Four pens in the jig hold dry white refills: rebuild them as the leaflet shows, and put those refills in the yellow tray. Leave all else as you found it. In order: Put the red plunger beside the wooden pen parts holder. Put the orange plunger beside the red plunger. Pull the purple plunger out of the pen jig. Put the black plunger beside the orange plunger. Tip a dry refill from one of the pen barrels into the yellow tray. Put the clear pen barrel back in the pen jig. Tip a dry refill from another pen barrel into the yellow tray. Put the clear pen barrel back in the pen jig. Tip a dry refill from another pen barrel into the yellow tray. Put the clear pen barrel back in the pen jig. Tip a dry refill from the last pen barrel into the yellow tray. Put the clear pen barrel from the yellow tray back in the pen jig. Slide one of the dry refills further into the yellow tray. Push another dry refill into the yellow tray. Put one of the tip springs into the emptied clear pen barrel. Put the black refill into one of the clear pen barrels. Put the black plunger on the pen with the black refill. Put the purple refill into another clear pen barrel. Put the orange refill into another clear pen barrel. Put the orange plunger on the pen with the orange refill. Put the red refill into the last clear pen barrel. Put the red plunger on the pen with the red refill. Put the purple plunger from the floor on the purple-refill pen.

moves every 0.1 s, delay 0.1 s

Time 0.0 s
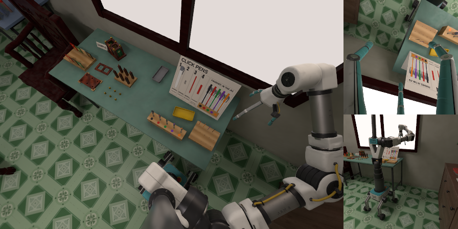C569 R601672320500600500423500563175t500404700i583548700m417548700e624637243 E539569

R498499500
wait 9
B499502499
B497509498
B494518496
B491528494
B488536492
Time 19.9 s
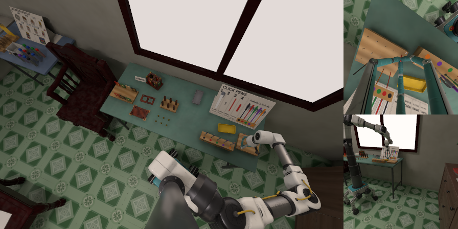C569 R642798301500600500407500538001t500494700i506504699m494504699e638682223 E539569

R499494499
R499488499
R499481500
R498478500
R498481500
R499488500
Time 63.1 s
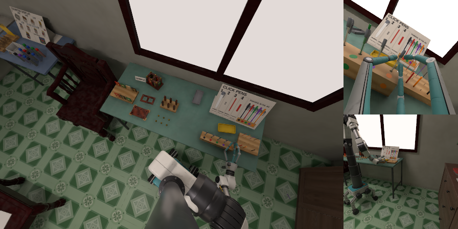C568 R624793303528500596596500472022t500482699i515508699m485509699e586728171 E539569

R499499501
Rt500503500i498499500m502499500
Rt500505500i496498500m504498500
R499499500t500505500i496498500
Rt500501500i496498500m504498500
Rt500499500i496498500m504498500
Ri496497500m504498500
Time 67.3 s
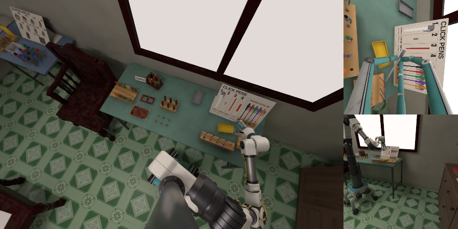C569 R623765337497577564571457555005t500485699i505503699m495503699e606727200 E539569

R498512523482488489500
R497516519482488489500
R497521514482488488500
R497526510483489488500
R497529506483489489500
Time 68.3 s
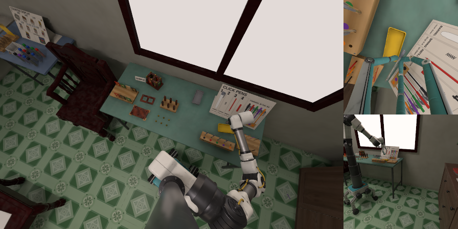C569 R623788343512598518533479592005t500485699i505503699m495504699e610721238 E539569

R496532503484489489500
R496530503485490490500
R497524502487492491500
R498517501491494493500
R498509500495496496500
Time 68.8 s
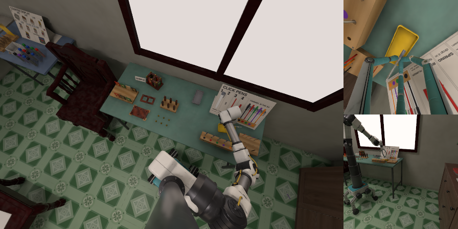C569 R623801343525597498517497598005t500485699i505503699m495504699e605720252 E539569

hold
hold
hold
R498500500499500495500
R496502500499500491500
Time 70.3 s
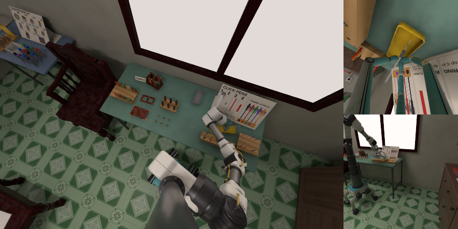C569 R623805343562578491516499599004t500485699i504503699m496504699e591724263 E539569

R497501500499500493500
hold
hold
hold
hold
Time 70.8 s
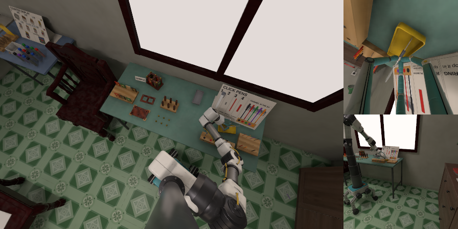C569 R623806343568573490516499599005t500485699i504503699m495504699e587724265 E539569

R501501499500500504500
R503504499501500508500
R506506499502501511500e515495493
R507507499503501512500
R506506499503501513500
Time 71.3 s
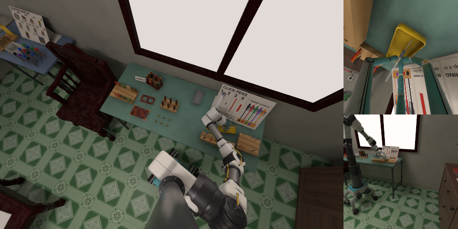C569 R624808343561579490517499599005t500485699i504503699m495504699e590724264 E539569

R506506498502500514500
R508504499502500513500
R511502498501500510500
R515498498501500506500
R518495497
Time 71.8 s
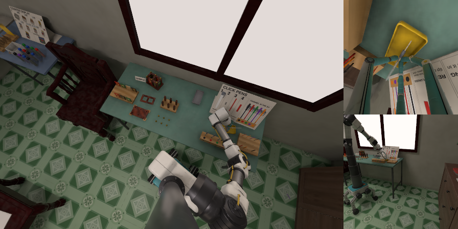C569 R626811342546588492518499598005t500485699i504503699m495504699e596723260 E539569

R521492497
R521491496
R522491496
R521491496
R520492497
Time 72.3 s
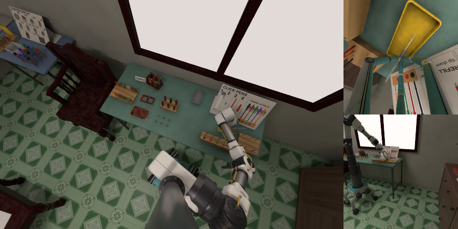C569 R635809341545589493518499598005t500485699i504503699m495504699e600721258 E539569

R518492497
R512494498
hold
hold
hold
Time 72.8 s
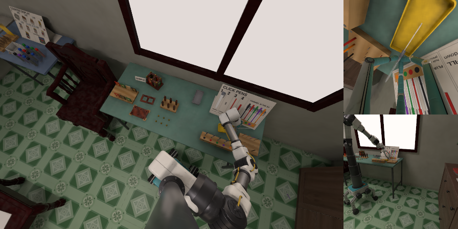C569 R641807340545589493518499598005t500485699i504503699m495504699e603719257 E539569

R499489499505502503500
R500480499510505506500
R501470497514508509500e523496468
R501465496517509510500
R501462497518510511500
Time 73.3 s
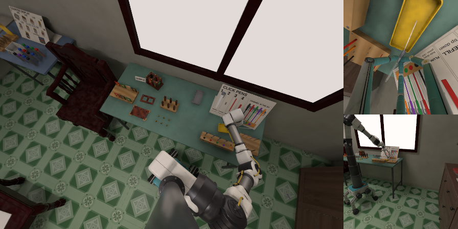C569 R641801340538592501524489597005t500485699i504503699m495504699e607719251 E539569

R501461497518510512500
R501461497518510512500
R501462496518510512500
R501463496519510511500
R501464496519510511500
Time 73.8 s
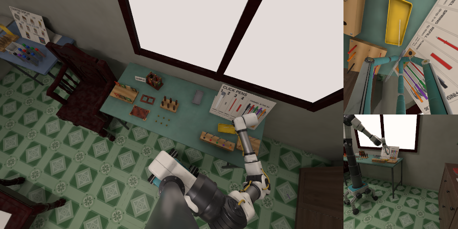C569 R641785341524595522541470586005t500485699i504503699m495504699e614718235 E539569

R499466494518509511500
R498468492518509512500
R496472488518510512500e503500457
R495475485519510512500
R493479481519510511500
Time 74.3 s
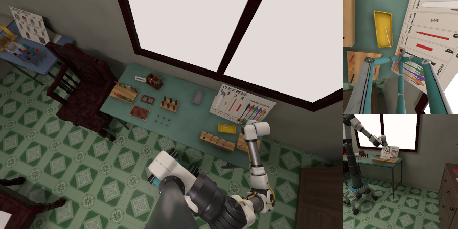C569 R640772339513589544559457569005t500485699i504503699m495504699e616719219 E539569

R492482478519509511500
R489487475519510511500
R488490472518510512500
R486493469518510512500
R486495467519509512500
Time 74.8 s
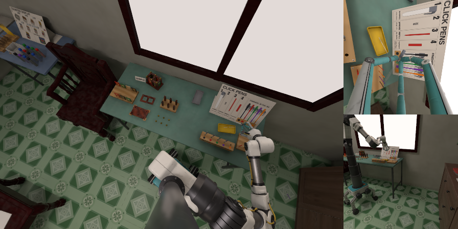C569 R636765331507575566575453546005t500485699i504503699m495504699e612721197 E539569

R484497466519509511500
R484498465519510511500
R484498465519510511500
R483499465519510511500
R483499466519510511500
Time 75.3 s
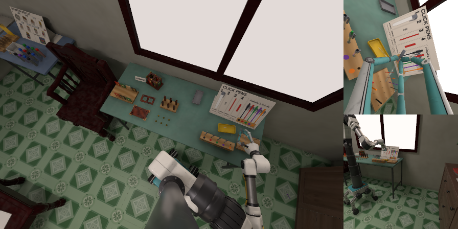C569 R630762318506556583588457522005t500485699i504503699m495504699e598721173 E539569

R484500466518510511500
R484501468519510511500
R485504470519510511500
R486508473519510511500
R488511477519510511500
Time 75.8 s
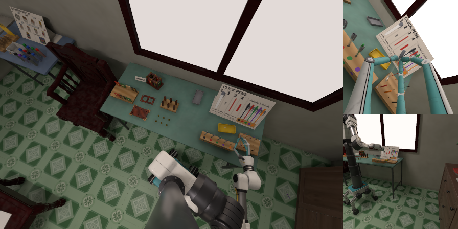C568 R624762305512533594595470498005t500485699i504503699m495504699e580720156 E539569

R490518483518510511500
R493525489518510512500
R495531494518510511500
R497532498517509510500
R498527500514508508500
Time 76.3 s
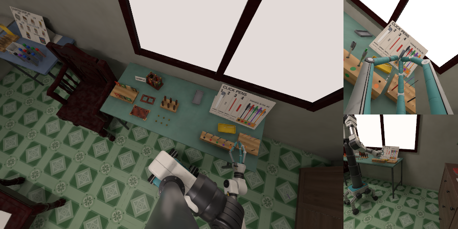C568 R622770299523510597597490478005t500485699i504503699m495504699e577718153 E539569

R498520501510505506500
R498512501506503504500
R498506500
hold
hold
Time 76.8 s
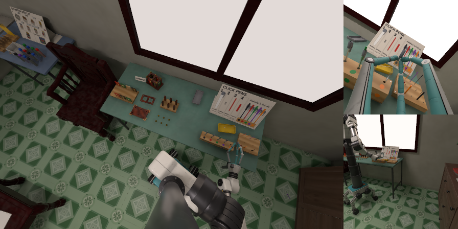C568 R622776299528500596596500472005t500485699i504503699m495504699e579723159 E539569

hold
R501503507501500499500
R502508512502500499500
R502511513502500499500
R501512508
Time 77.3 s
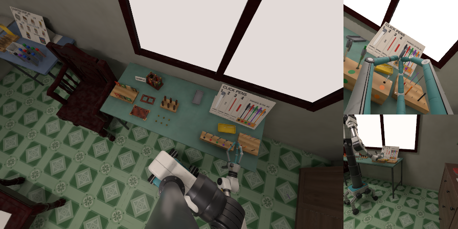C568 R622778301528499596596500472005t500485699i504503699m495504699e580724161 E539569

R500512503
R499511501
R499508500
hold
hold
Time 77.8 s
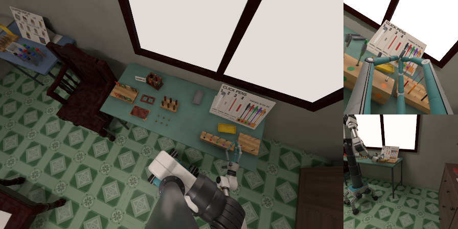C568 R623783302528497596596500472005t500485699i504503699m495504699e580727165 E539569

hold
R499506500
R499513501
R499520501
R500522501
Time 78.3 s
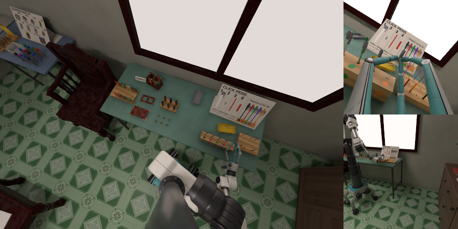C568 R623786302528498596596500472005t500485699i504503699m495504699e581727166 E539569

R499521500
R499516500t500505498i495496498m505497498
R499510500500500500500t500502499i498499499m502499499
Rt500499500i501500500m499500500
Rt500499500i501501500m499501500
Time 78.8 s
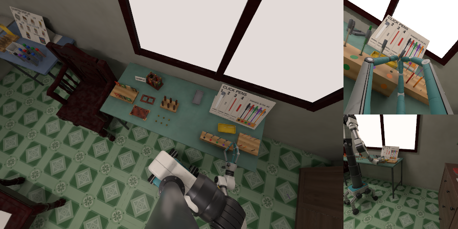C568 R623793302528497596596500472006t500484699i505504699m495504699e581730171 E539569

Rt500498500i502501500m498501500
Rt500498500i502501500m498501500
Rt500495500i506503500m494503500
Rt500497500i508504500m493504500
Rt500499500i507503500m494503500
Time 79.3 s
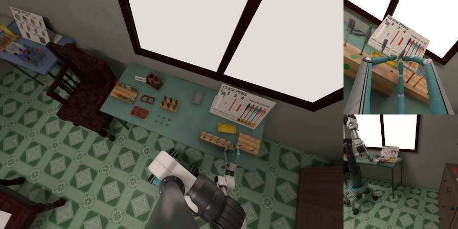C568 R623794302528497596596500472017t500480699i510507700m490507699e581731171 E539569

Rt500503500
R498499498
R496499491m499500500
R491499484
R480499483
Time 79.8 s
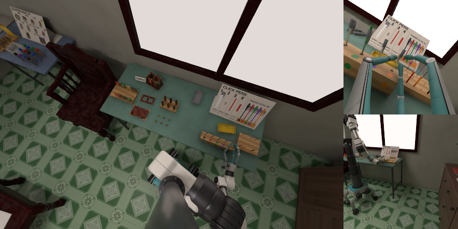C569 R623794301528497596596500472022t500482699i515509700m485509699e581730171 E539569

R468498489499500500500
R461498503498500500500
R463498516498500500500
R476498524
R490499525499500500500
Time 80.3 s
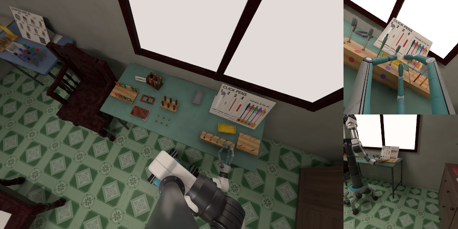C568 R610794301528499596596500472023t500482699i515509700m485509699e574730166 E539569

R500498522
R503499516
R502499510
hold
hold
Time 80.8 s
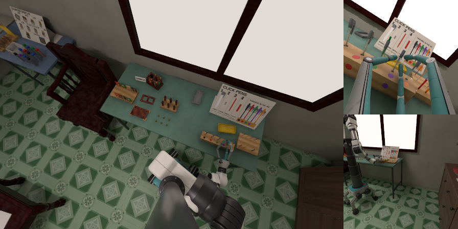C568 R610793308528500596596500472023t500482699i515509700m485509699e572734171 E539569

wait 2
R502499499
R504499498t500503500i497498500m502499500
R504499498t500505500i496497500m503498500
Rt500505500i496497500m503498500
R500499500t500501500i495497500m503498500
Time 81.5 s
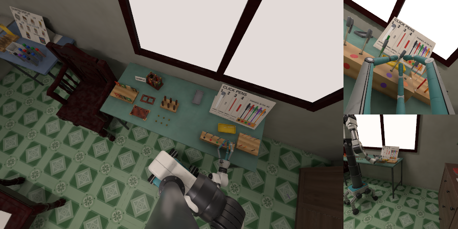C568 R611794307528500596596500472017t500485700i512507700m487508699e573733171 E539569

Rt500500499i495498500m503498501
Ri495497500m503498501
Ri495497500m504498500
R498499501t500500501i495497500m505497500
R497498501t500500501m505497499
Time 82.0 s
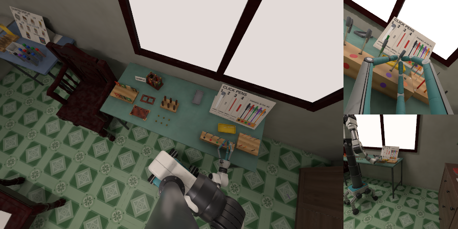C568 R611793307528500596596500472009t500483699i506504700m492505700e573733171 E539569

R497492501m505497500
R498485500t500505498i494496497m505498498
R499476500t500508497i491495496m507496497
R499472500
R499474501t500507498i491494496m508496497
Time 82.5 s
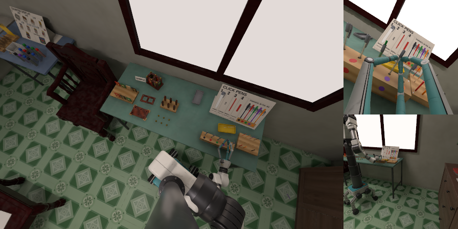C568 R611788307528500596596500472005t500484699i504503700m495503700e572732168 E539569

R499479501
hold
R499493500
hold
hold
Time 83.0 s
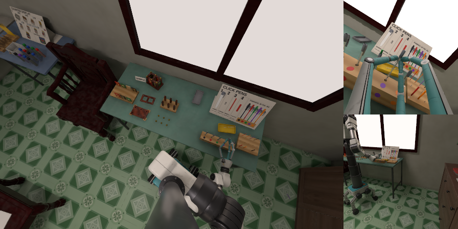C568 R611782307528500596596500472005t500485699i504503700m495503700e570731165 E539569

hold
R499487501499499500500
R500473501497497499500
R501456501493493497500
R502446502489488495500
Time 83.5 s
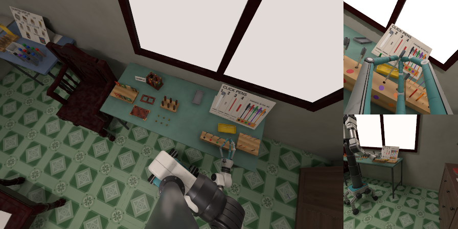C569 R611777308526502596596499474005t500485699i504503700m495503700e570729163 E539569

R503447505487485493500
R505454508485483492500i493494497m506496497
R506466512485483491500
R507474515485483491500
R507484518485483491500
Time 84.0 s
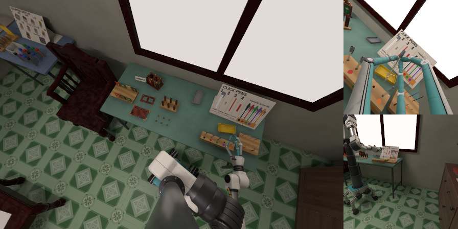C568 R612760310506520598599485497004t500485699i503503700m496503699e577721156 E539569

R508489519485483490500
R507494520485484489500i491494496
R507496520485484488500
R506497520484485488500
R507497519484486487500
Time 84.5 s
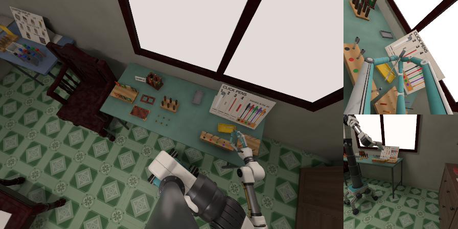C568 R613758318488541590593472525005t500485699i504503700m495503700e602711163 E539569

R506497519484486487500
R505497519484487486500
R505497520484487486500
R504497520483488486500
R504497520483488486500i493494496
